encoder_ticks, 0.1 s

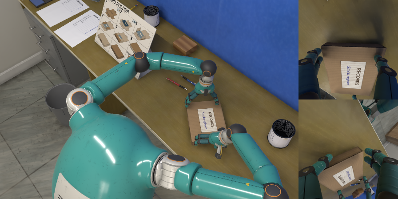R joints 79 107 -57 136 114 -51 -78, 362 -220 53, 0 48 -88, -51 75 41, 79, tips 0 -48 145, 12 48 147, -12 48 147. L joints 120 22 -75 64 -86 92 18, 539 -78 51, -8 1 -100, 64 -77 -6, 126, tips 0 74 146, 12 -73 146, -12 -73 147. Torso joints 333. Base. Camera -272 -508 1302, 43 42 -80, 62 -78 -7
2945,3266,1398,3600,3349,1469,1165,79,0,-48,145,12,48,147,-12,48,147,3418,2302,1196,2778,1066,3100,2249,126,0,74,146,12,-73,146,-12,-73,147,333,0,0,2048

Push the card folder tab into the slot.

2945,3265,1399,3599,3349,1467,1165,79,0,-48,146,12,48,147,-12,48,147,3414,2287,1186,2753,1073,3117,2238,115,0,58,150,12,-73,146,-12,-73,147,332,0,0,2048
